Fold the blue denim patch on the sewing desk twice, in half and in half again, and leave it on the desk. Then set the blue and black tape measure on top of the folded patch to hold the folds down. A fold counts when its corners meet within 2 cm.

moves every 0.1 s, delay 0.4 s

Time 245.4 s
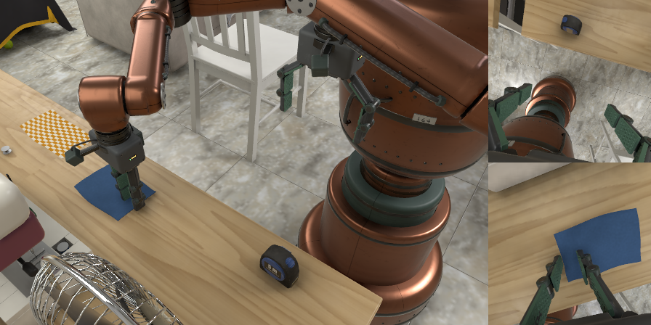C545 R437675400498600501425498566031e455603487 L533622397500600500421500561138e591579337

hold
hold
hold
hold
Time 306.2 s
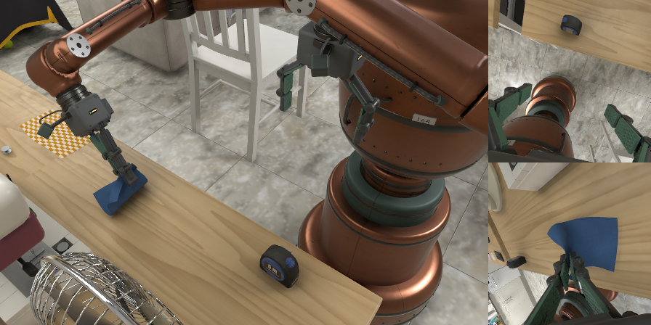C545 R435664405547579461439561550001e457607503 L533622397500600500421500561138e591579337

hold
hold
hold
hold
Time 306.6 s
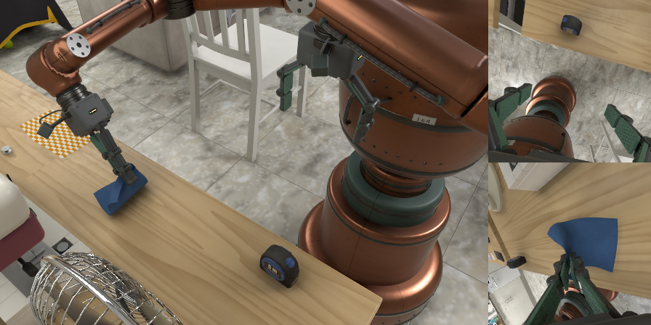C545 R435664405547579461439561550002e457607503 L533622397500600500421500561138e591579337

hold
hold
hold
hold
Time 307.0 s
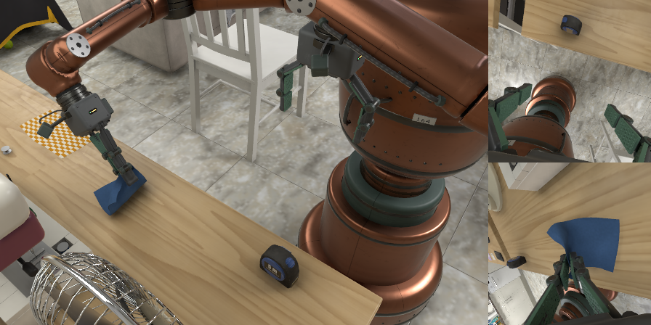C545 R435664405547579461439561550002e457607503 L533622397500600500421500561138e591579337

hold
hold
hold
hold
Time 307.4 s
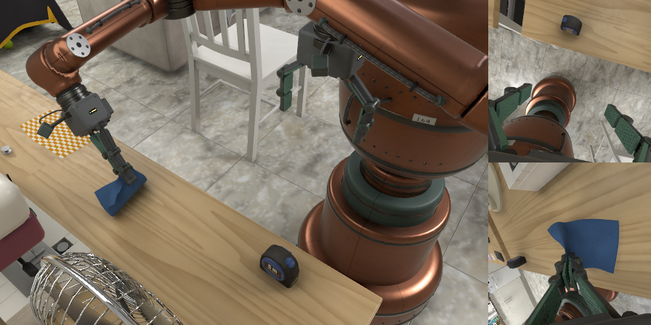C545 R435664405547579461439561550002e457607503 L533622397500600500421500561138e591579337

hold
hold
hold
hold
